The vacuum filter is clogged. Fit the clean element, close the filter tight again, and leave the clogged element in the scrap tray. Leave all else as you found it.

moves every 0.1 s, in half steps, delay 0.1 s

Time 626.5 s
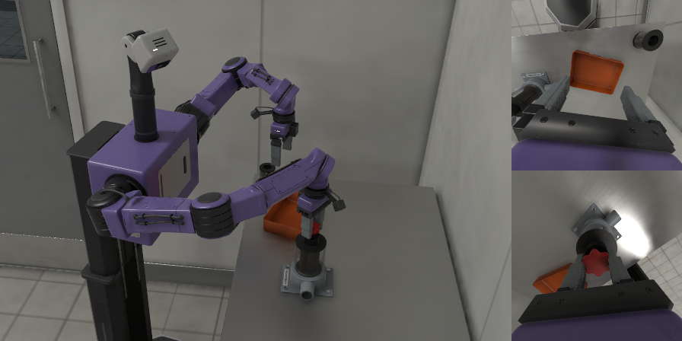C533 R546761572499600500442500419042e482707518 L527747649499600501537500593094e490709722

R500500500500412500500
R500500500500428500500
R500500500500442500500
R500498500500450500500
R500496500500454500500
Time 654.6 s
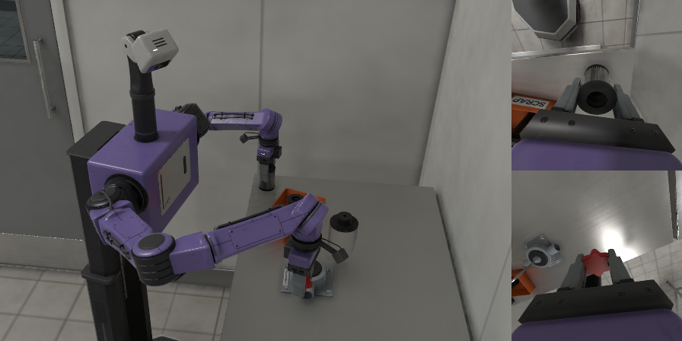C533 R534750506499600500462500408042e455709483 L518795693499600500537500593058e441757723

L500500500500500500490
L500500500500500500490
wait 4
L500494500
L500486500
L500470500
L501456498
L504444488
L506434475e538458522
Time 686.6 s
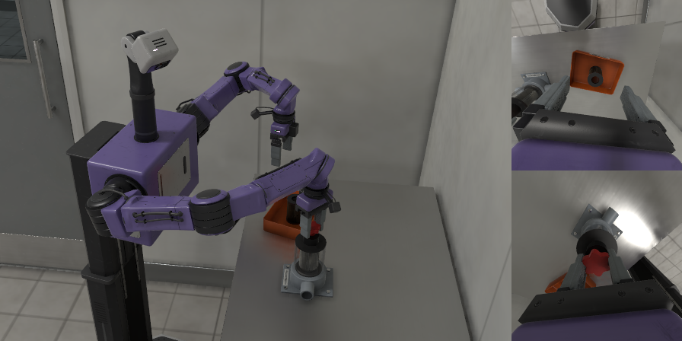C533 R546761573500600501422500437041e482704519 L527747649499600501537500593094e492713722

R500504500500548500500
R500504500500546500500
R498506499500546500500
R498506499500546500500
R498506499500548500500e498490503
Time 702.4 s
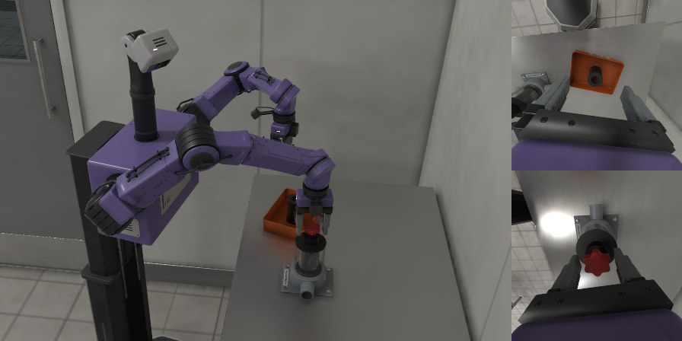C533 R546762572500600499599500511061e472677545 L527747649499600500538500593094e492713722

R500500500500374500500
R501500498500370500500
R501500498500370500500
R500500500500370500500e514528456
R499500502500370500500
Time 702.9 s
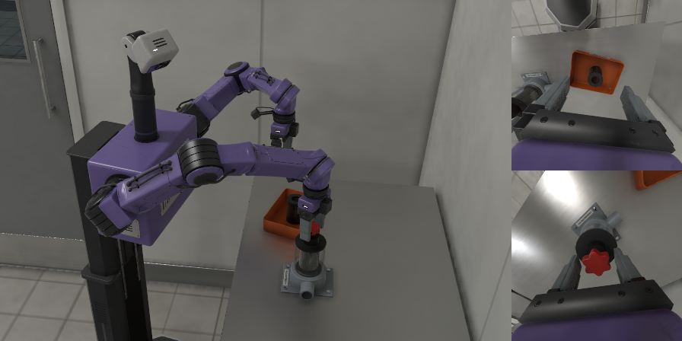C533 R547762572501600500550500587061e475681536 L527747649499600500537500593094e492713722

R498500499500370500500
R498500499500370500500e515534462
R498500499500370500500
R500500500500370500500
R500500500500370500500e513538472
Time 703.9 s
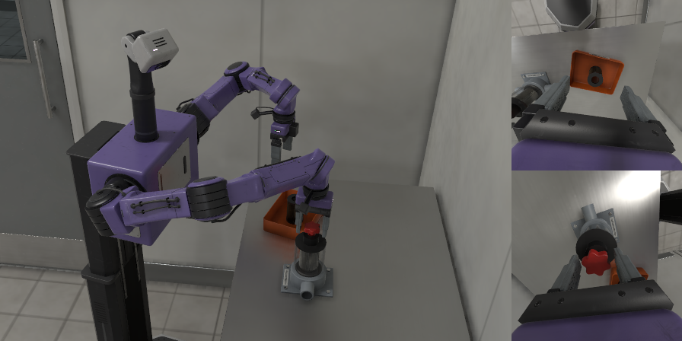C533 R546762573500600501401500513061e480697521 L527747649499600500537500593094e492713722

R498500499500370500500
R500500500500370500500e511546485
R500500500500370500500
R500500500500370500500e509544491
R500500500500370500500
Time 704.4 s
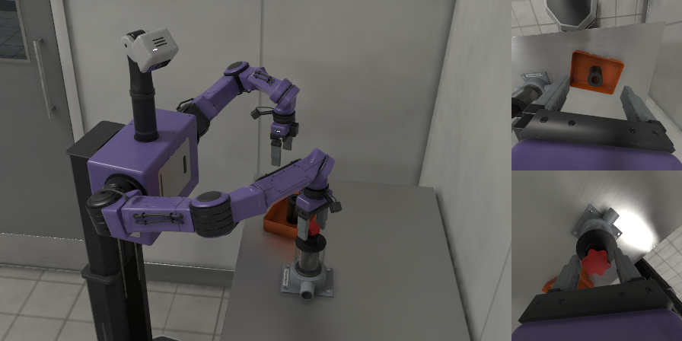C533 R546761572499600500434500425061e482705518 L527747649499600501538500593094e492713722

R500500500500370500500
R500500500500370500500e507542497
R498502499500370500500
R498502499500392500500
R498500499500434500500
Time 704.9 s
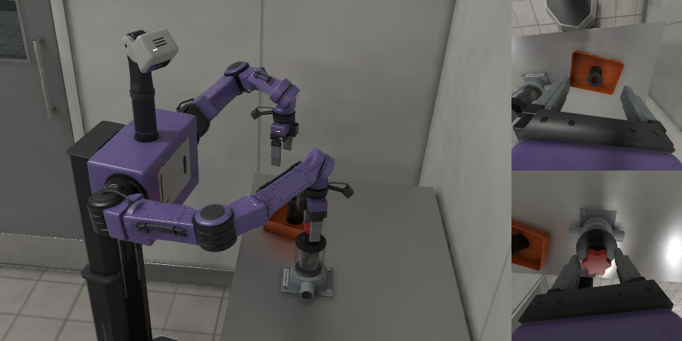C533 R546761572499600500525500403061e484714517 L527747649499600500537500593094e492713722

R500500500
hold
hold
hold
R500500500500500500460
R500500500500500500460
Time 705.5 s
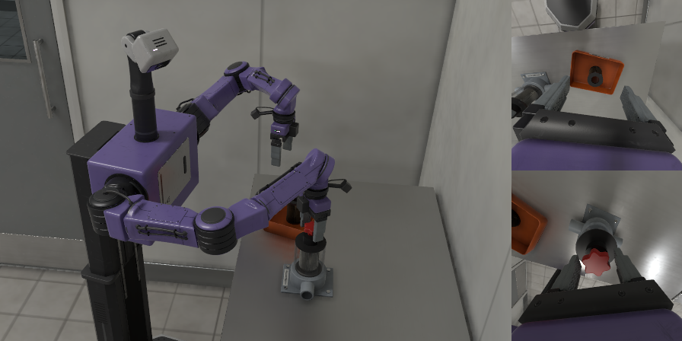C533 R546762572499600500543500410061e484716517 L527747649499600501537500593094e492713722

R500500500501500498460
R500500500501500498490
R500500500500518500490e498500499
R500500500500548500490
R500500500500576500500
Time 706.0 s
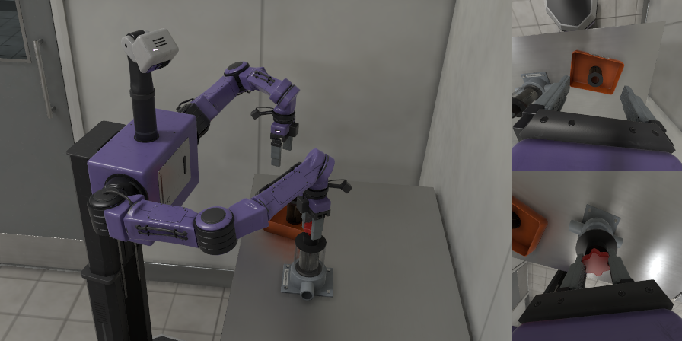C533 R546762572499600500538500408041e484716517 L527747649499600501537500593094e492713722

R500500500500592500500e496474499
R500500500500596500500
R500500500500598500500
R500500500500598500500e494474501
R500500500500598500500
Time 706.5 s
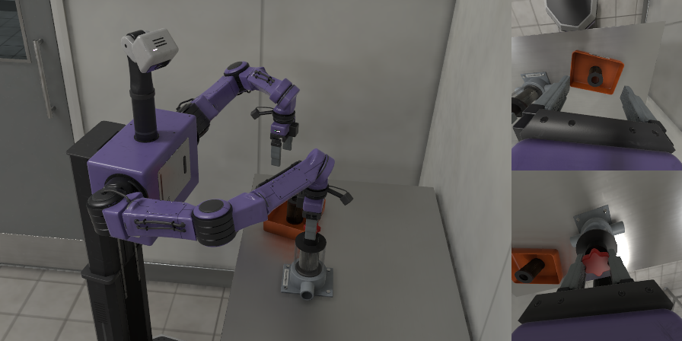C533 R546762572499600500472500404041e483711517 L527747649499600501538500593094e492713722

R500500500500596500500
R500500500500596500500
R500500500500596500500e494470508
R500500500500598500500
R498500499500598500500
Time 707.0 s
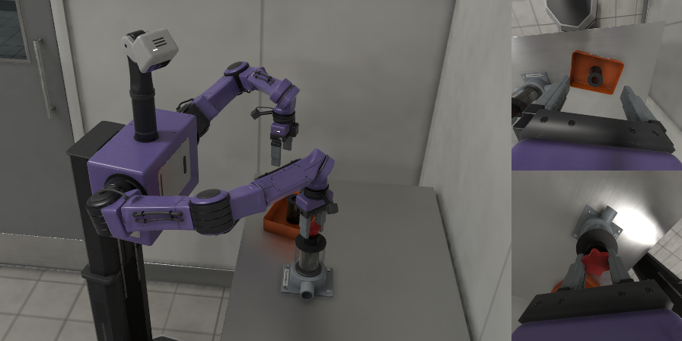C533 R546762573500600501415500447041e482704518 L527747649499600501537500593094e492713722

R498500499500598500500e493472507
R498500499500596500500
R498498499500596500500
R498498499500596500500
R498498499500598500500e494472515
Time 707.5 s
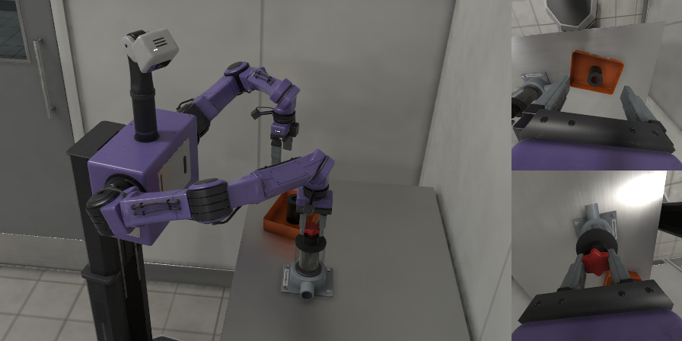C533 R546762573500600501401500517041e480698521 L527747649499600501537500593094e492713722

R498498499500598500500
R498498499500598500500
R498498499500596500500
R497498498500596500500e493474520
R497498498500596500500
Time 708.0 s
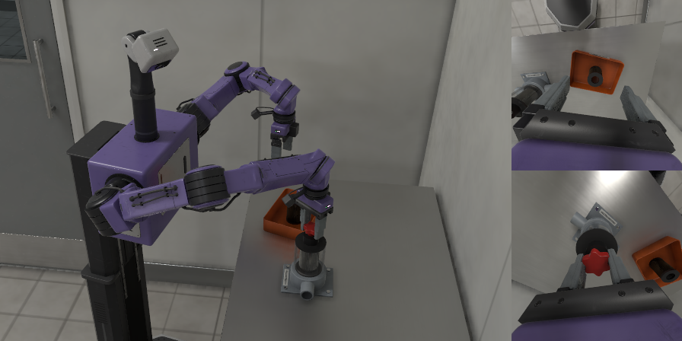C533 R547762573501600501438500579041e479691525 L527747649499600501537500593094e492713722

R498498499500598500500
R498498499500598500500
R498498499500596500500e491478526
R498498499500596500500
R497500500500596500500
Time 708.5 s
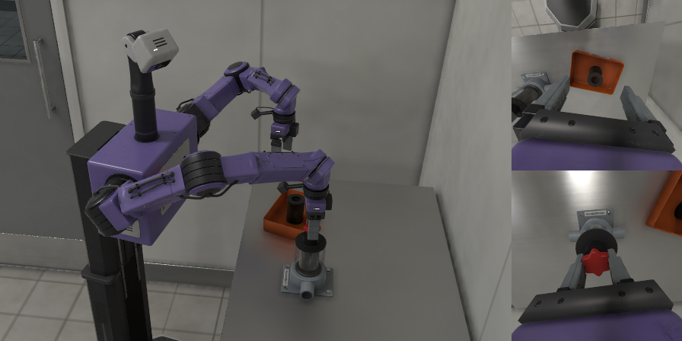C533 R547762572501600500506500600041e477686530 L527747649499600501537500593094e492713722

R497498500500598500500
R497498500500598500500e492480529
R497498500500596500500
R497498500500596500500
R497498500500596500500
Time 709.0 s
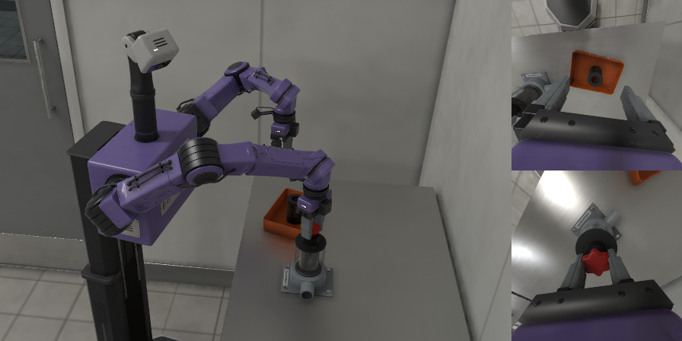C533 R547762572501600499571500570041e475681536 L527747649499600501538500593094e492713722

R497498500500598500500
R497498500500588500500e492488529
R497500500500572500500
R497498500500556500500
R497498500500548500500
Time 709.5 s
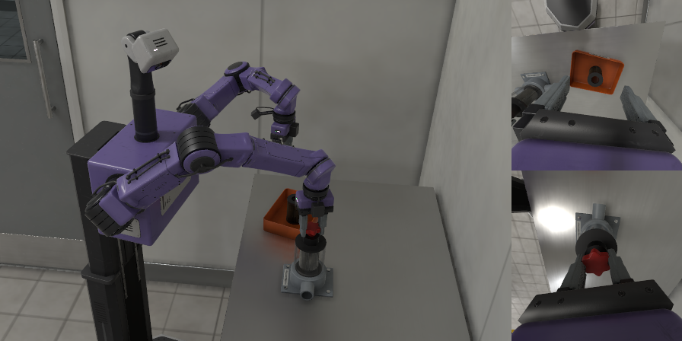C533 R546762572500600499599500513041e473678543 L527747649499600501538500593094e492713722

R497498500500538500500
R497498500500524500500
hold
hold
hold
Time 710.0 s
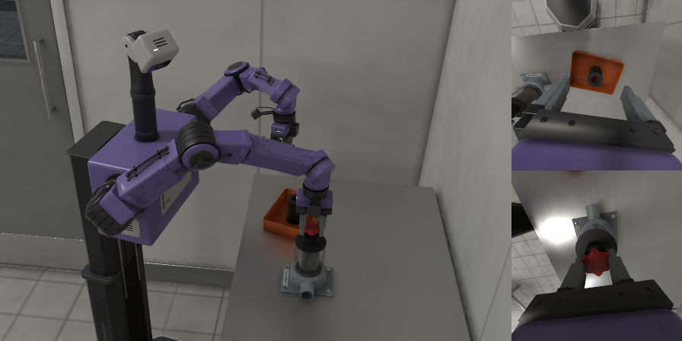C533 R546762572500600499600500492041e472677546 L527747649499600501537500593094e492713722

R497498500500498500520
hold
hold
R500500500
R501500498500498500500
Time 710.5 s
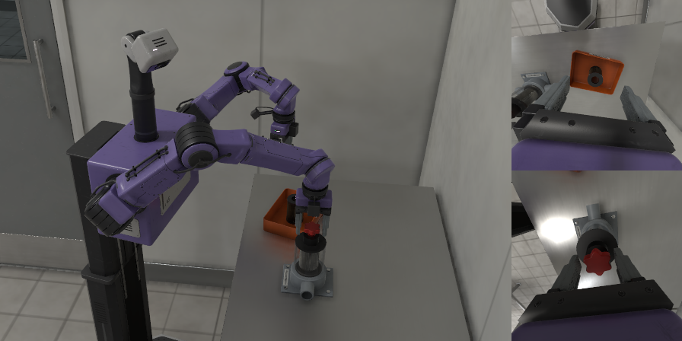C533 R546762572500600499600500492061e472677546 L527747649499600500537500593094e492713722

R500502500500484500500
R500500500500466500500
R499500502500430500500
R500500500500400500500e512514459
R501500498500378500500
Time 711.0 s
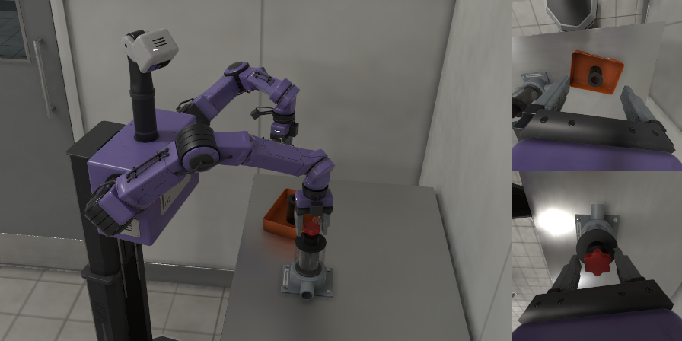C533 R546762572500600499598500519061e472678544 L527747649499600500537500593094e492713722

R500500497500372500500
R501500498500370500500e514526453
R500500500500370500500
R500500500500370500500
R500498500500370500500e514532461
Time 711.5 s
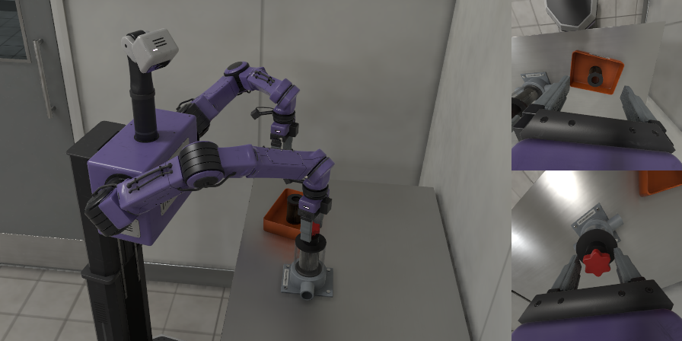C533 R546762572501600500541500591061e475682534 L527747649499600500537500593094e492713722

R500500500500370500500
R500500500500370500500
R500500500500370500500e513536468
R500500500500370500500
R500500500500370500500
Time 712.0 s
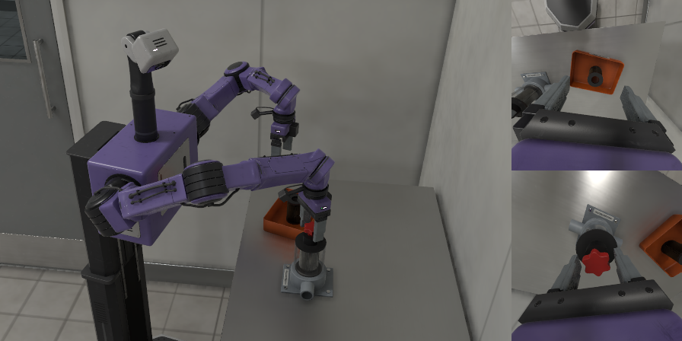C533 R546762573501600501447500585061e478689526 L527747649499600500537500593094e492713722

R500500500500370500500e513542475
R500500500500370500500
R500500500500370500500
R500502500498370499500e510542483
R500502500500370500500
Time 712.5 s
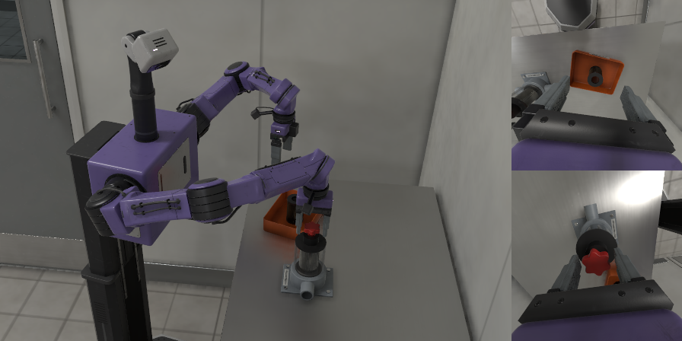C533 R546762573500600501400500504061e480698521 L527747649499600501538500593094e492713722

R498500499500370500500
R500500500500370500500e508544486
R500500500500370500500
R500500500500370500500
R500500500500370500500e506538495
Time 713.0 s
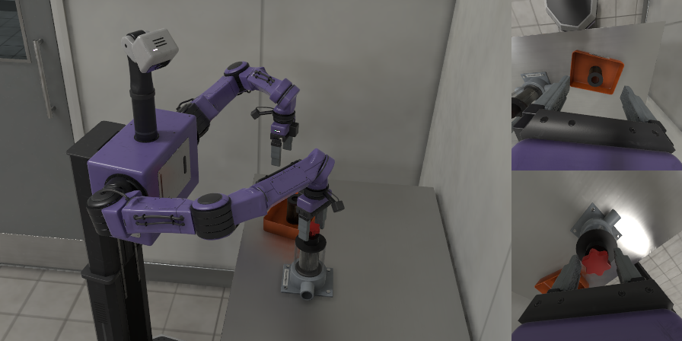C533 R546762573499600500441500419061e482707518 L527747649499600501538500593094e492713722

R500500500501368498500
R500500500500368500500e507546497
R500500500500376500500
R500500500500414500500
R500500500500456500500
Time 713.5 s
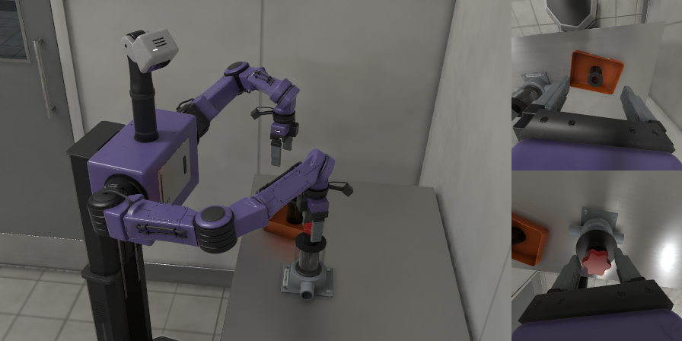C533 R546762572499600500532500405061e484715517 L527747649499600501537500593094e492713722

hold
hold
hold
R500500500500500500460
R500500500500500500460
R500500500500500500460
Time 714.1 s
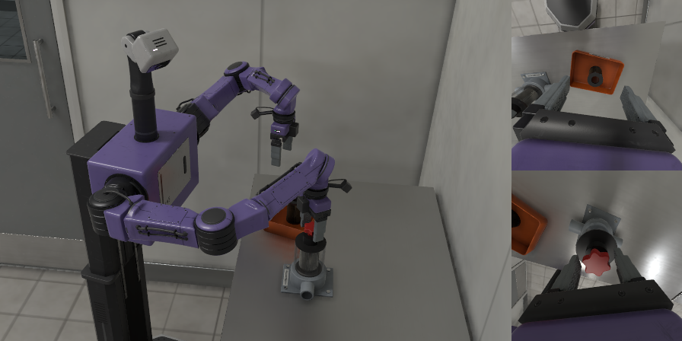C533 R546762572499600499543500410061e484717517 L527747649499600501537500593094e492713722

R500500500500500500490
R500500500500506500490
R498500499500532500490
R497500500500564500500e497484498
R497500500500586500500
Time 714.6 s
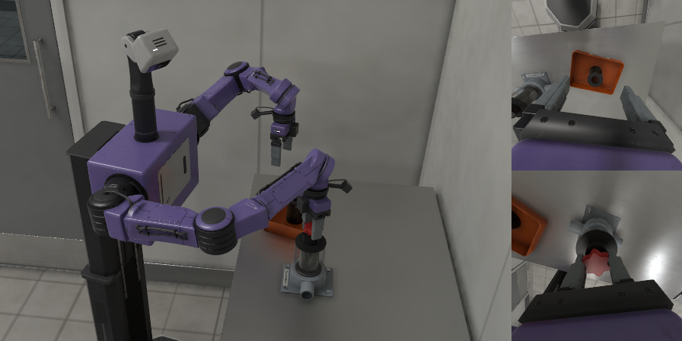C533 R546762572499600500538500408042e484716517 L527747649499600501538500593094e492713722

R497500500500594500500
R498500499500596500500e496470502
R498500499500598500500
R500500500500598500500e494476501
R500500500500598500500
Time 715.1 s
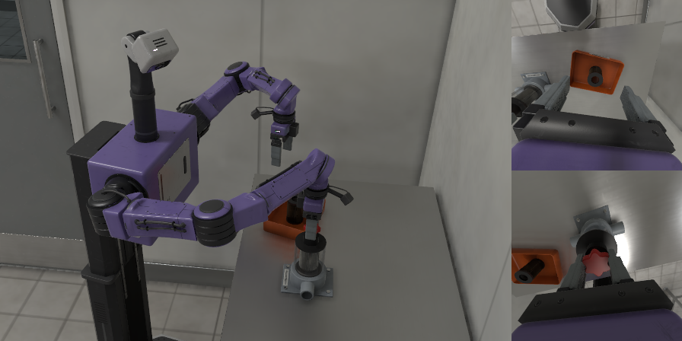C533 R546762572499600500472500404042e483710517 L527747649499600501537500593094e492713722

R500500500500596500500
R498500499500596500500
R498500499500598500500e494470505
R498498499500598500500
R498498499500598500500
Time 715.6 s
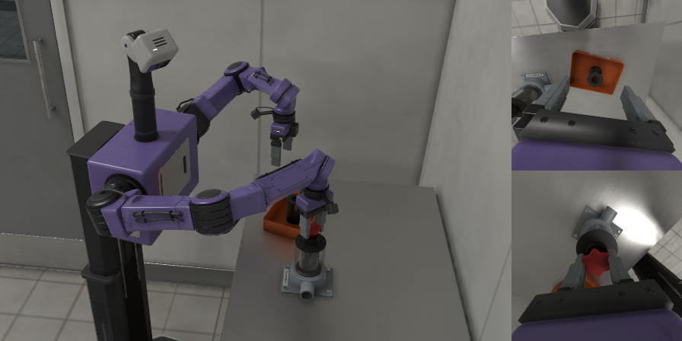C533 R546762573499600501415500447042e482704519 L527747649499600501538500593094e492713722

R498498499500596500500e493472510
R498498499500596500500
R498498499500596500500
R498498499500598500500e493468517
R498498499500598500500
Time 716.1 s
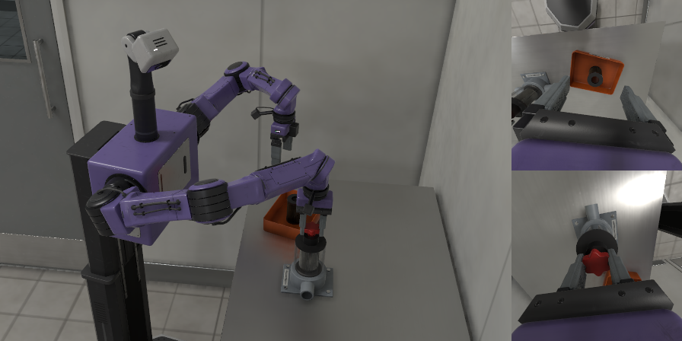C533 R546762573500600501401500517042e480697521 L527747649499600501537500593094e492713722

R498498499500598500500e493472517
R498498499500596500500
R498498499500596500500
R497498500500596500500e492474521
R499498502500598500500
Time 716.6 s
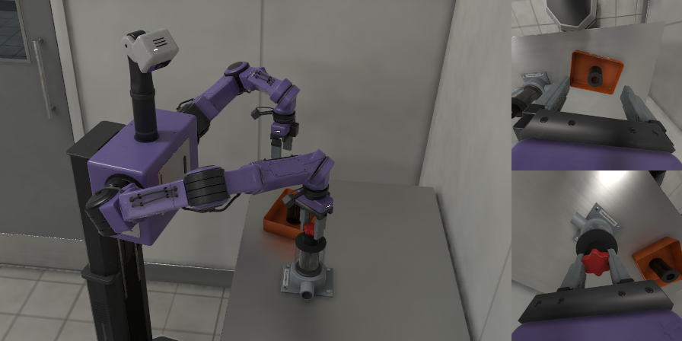C533 R546762573501600501438500578042e478691525 L527747649499600501537500593094e492713722

R499498502500598500500
R499498502500598500500e493476527
R497498500500596500500
R499498502500596500500
R499500502500596500500
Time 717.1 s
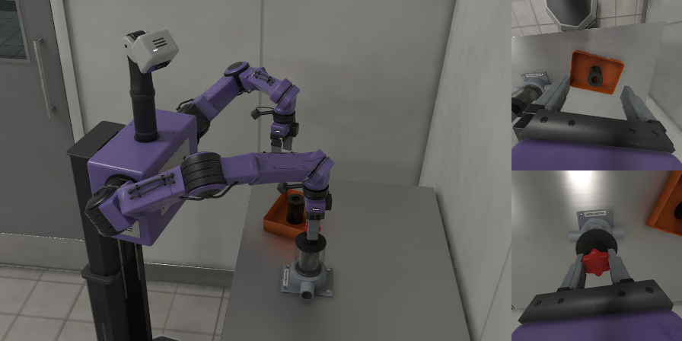C533 R547762572501600500506500600042e477686530 L527747649499600501537500593094e492713722

R499500502500598500500e493480530
R500500500500598500500
R500500500500596500500
R500498500500596500500
R500498500500596500500
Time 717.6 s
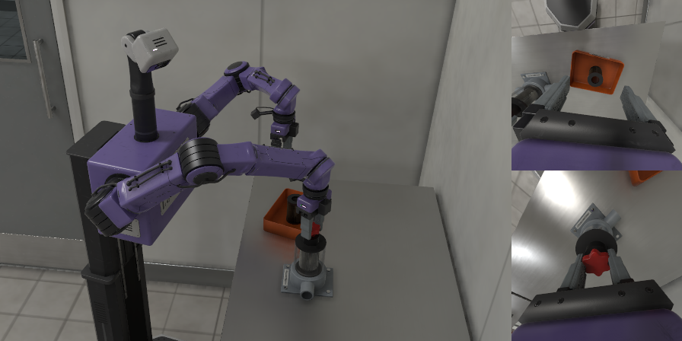C533 R547762572501600500571500570042e475681537 L527747649499600501538500593094e492713722

R500498500500594500500e491488530
R500498500500580500500
R500500500500564500500
R500500500500552500500
R500500500500546500500
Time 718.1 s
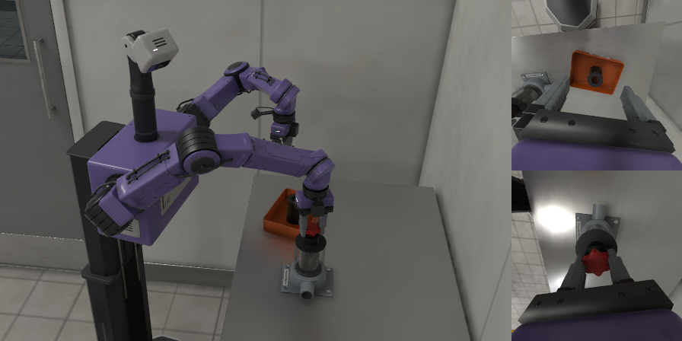C533 R546762572500600499599500514042e473678543 L527747649499600501537500593094e492713722

R500500500500532500500
hold
hold
hold
R500500500500500500520
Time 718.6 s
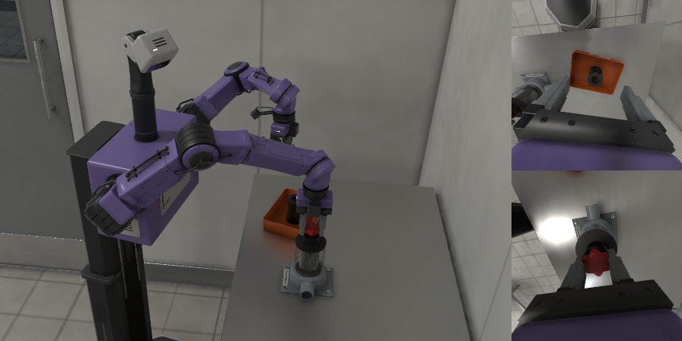C533 R546762572500600499600500492041e472677546 L527747649499600501537500593094e492713722

hold
hold
hold
R500500500500496500500
R500500500500484500500
R500498500500464500500
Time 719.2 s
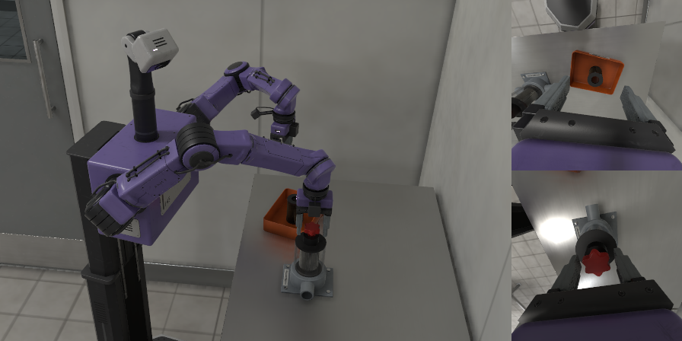C533 R546762572500600499600500492061e472678546 L527747649499600501537500593094e492713722

R498498499500430500500
R500500497500400500500e510514458
R500500497500380500500
R500500497500372500500
R501500498500370500500
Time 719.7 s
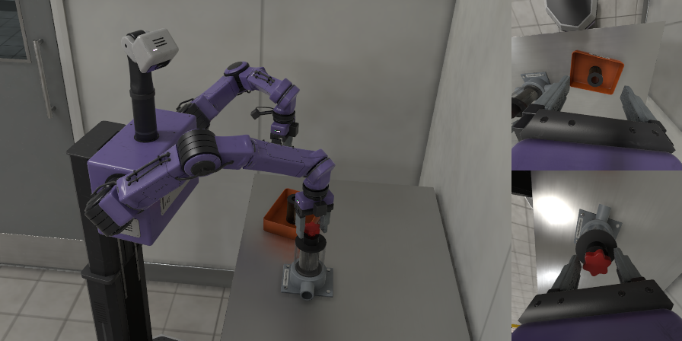C533 R546762572500600499590500544062e474679540 L527747649499600500537500593094e492713722

R500500500500370500500e514528456
R499502502500370500500
R499500502500370500500
R498500499500370500500e515534462
R498500499500370500500
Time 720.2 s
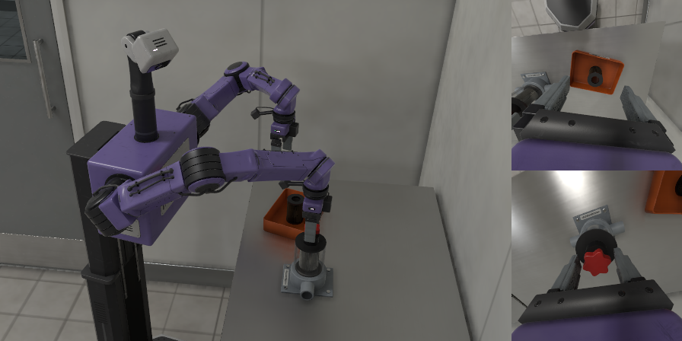C533 R547762572501600500513500599062e476685531 L527747649499600500537500593094e492713722

R501500498500370500500
R501500498500370500500e514540471
R500500500500370500500
R500500500500370500500
R500500500498370499500e511540478
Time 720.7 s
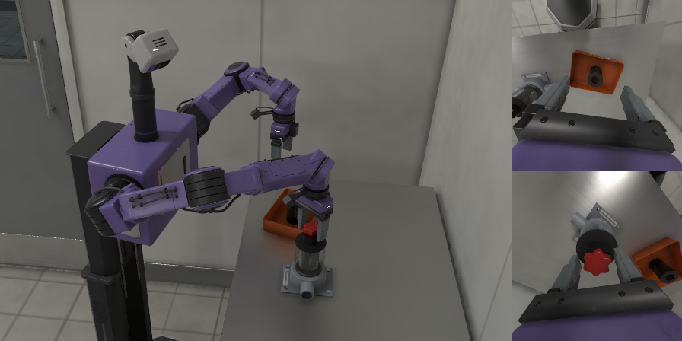C533 R546762573500600501425500566062e479693524 L527747649499600500538500593094e492713722

R500500500498370499500
R500500500500368500500
R498500499500368500500e510542483
R498500499500370500500
R500500500500370500500e509544487
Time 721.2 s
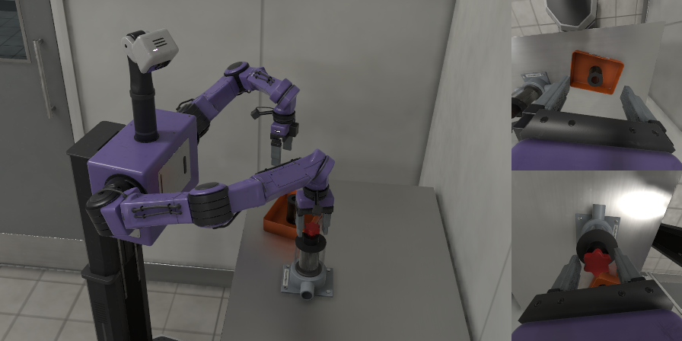C533 R546762572500600501403500474062e481701519 L527747649499600500537500593094e492713722

R500500500500370500500
R500500500500370500500e507546490
R498502499500370500500
R498502499500370500500
R500502500500370500500e504544495
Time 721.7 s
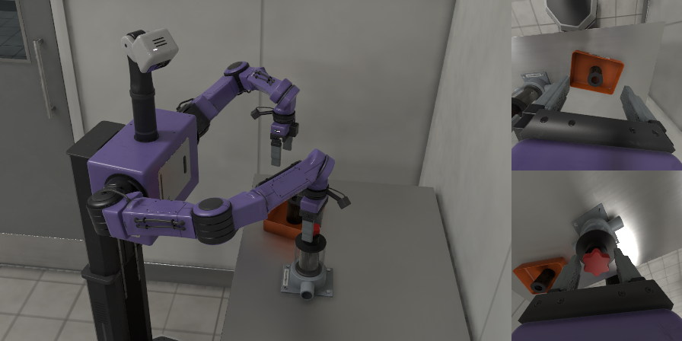C533 R546762572499600500467500405062e483711517 L527747649499600501538500593094e492713722

R499500502500376500500
R500500500500412500500
R500500500
hold
hold
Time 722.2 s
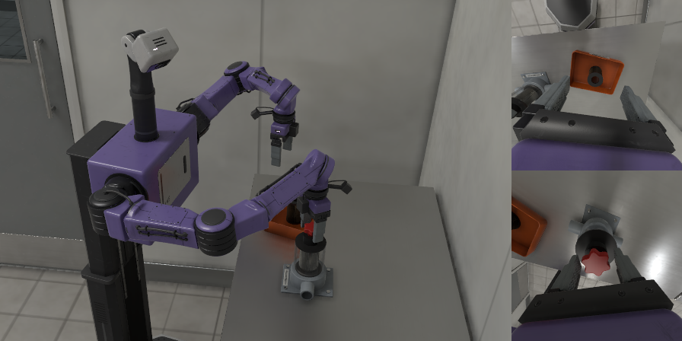C533 R546762572499600500542500409061e484717517 L527747649499600501538500593094e492713722

hold
R500500500500500500460
R500500500500500500460
R500500500500500500460
R500500500500500500490
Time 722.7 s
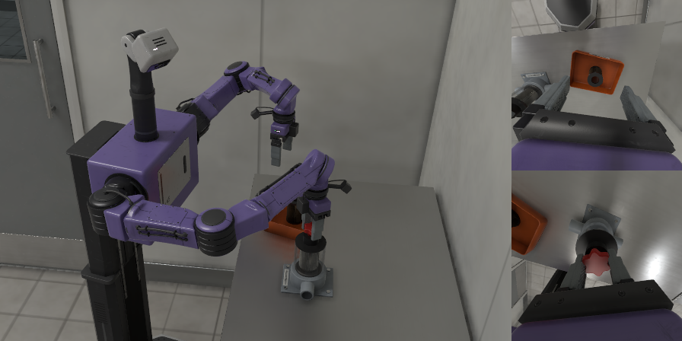C533 R546762572499600500543500410042e484717517 L527747649499600501537500593094e492713722

R500500500500506500490
R500500500500530500490
R500500500500560500500e499484502
R500500500500582500500
R500500500500590500500
R500500500500592500500e494472498
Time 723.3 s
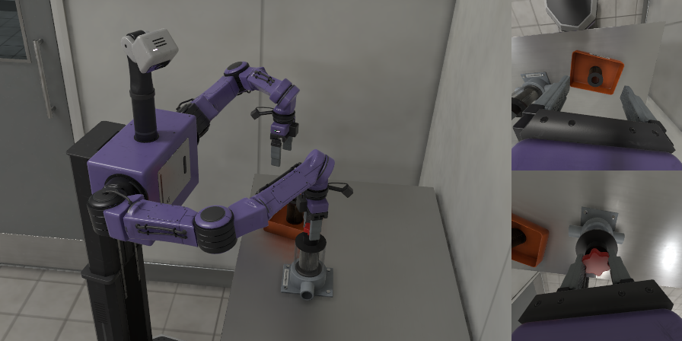C533 R546762572499600500516500401042e484715517 L527747649499600501537500593094e492713722

R500500500500592500500
R500500500500592500500
R500500500500592500500e495472504
R500500500500592500500
R500500500500592500500
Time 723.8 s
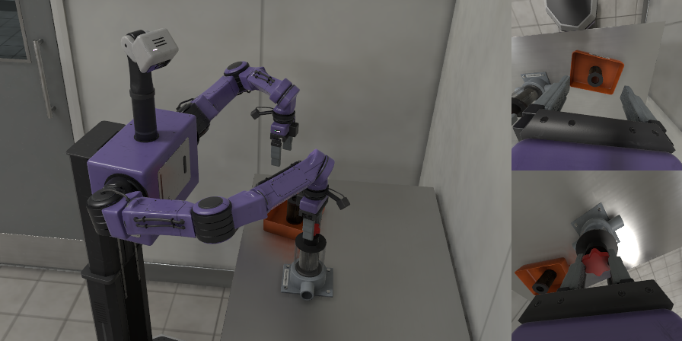C533 R546762572499600501450500413042e483708517 L527747649499600501538500593094e492713722

R501500498500592500500e495474506
R501500498500592500500
R501500498500592500500
R501500498500592500500e495472511
R500500497500592500500
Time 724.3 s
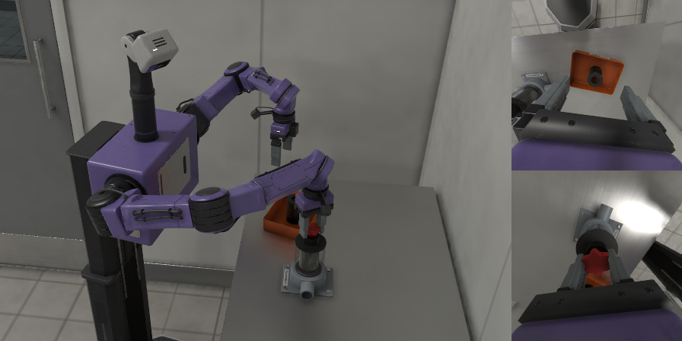C533 R546762573500600501406500465042e481702519 L527747649499600501537500593094e492713722

R500500497500592500500
R498498499500592500500e495472514
R498498499500592500500
R498498499500590500500
R498498499500590500500e493472517
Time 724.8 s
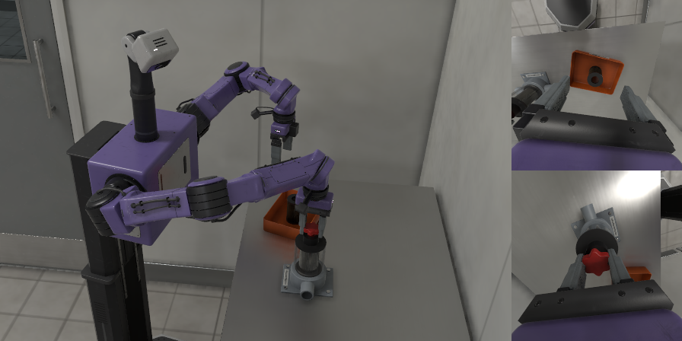C533 R546762573500600501406500533042e480696522 L527747649499600501537500593094e492713722

R498498499500592500500
R498498499500590500500
R498498499500578500500e494480515
R498498499500562500500
R498500499500550500500
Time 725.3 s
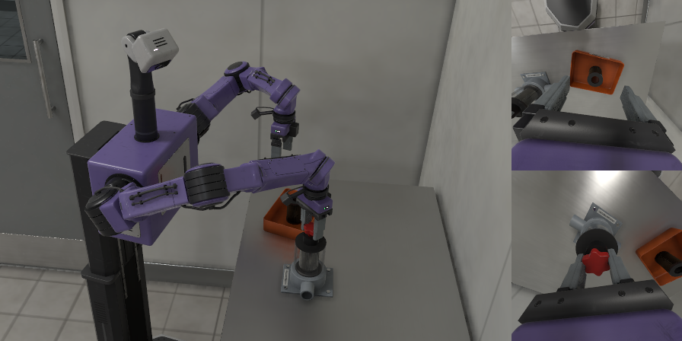C533 R547762573501600500446500584042e478690526 L527747649499600501537500593094e492713722

R498500499500544500500
R498500499500530500500
R498500499500516500500
hold
hold
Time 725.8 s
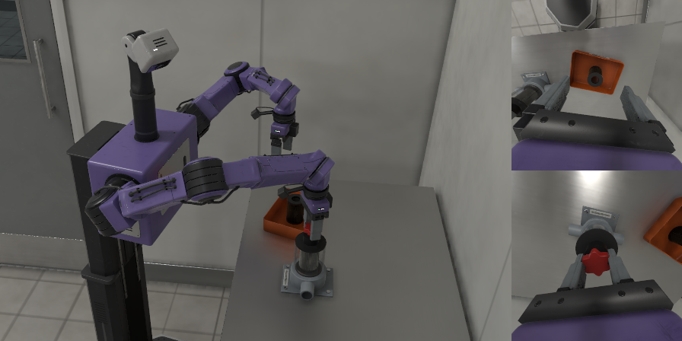C533 R547762573501600500473500596041e478688528 L527747649499600500537500593094e492713722

hold
R498500499500516500500
R498500499500530500500
R498500499500542500500
R498500499500546500500e497492508
